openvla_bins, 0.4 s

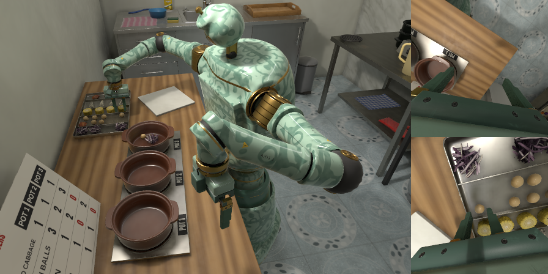R -424 -142 1435, 1 80 60, -98 12 -14, 33. L 16 161 688, 1 80 60, 45 53 -72, 110. Base. Camera 794, -1 -80 -60

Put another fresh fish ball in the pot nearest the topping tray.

127 145 142 128 128 128 76 128 128 128 128 128 128 255 128 128 128
